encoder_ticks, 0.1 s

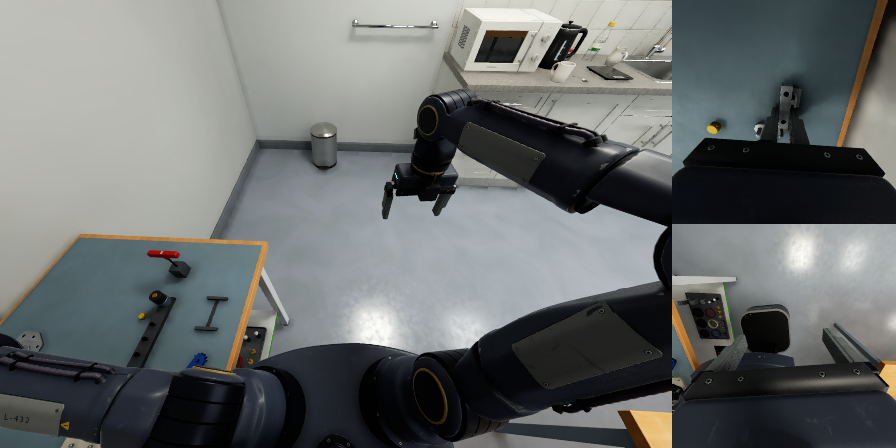R joints -4 7 13 96 -21 83 20, 394 -206 277, 0 0 -100, 0 -100 0, 110. L joints 76 61 -53 25 48 83 71, 96 836 16, 0 0 -100, 22 98 0, 14. Torso joints 493. Base. Camera 47 -4 681, 62 -5 -78, -8 -100 0
2007,2130,2191,3146,1810,2990,2276,110,2916,2741,1445,2333,2594,2988,2853,14,493,0,0,2048

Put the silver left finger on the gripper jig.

2007,2130,2191,3146,1810,2990,2276,110,2907,2722,1443,2356,2588,2990,2838,0,493,0,0,2048
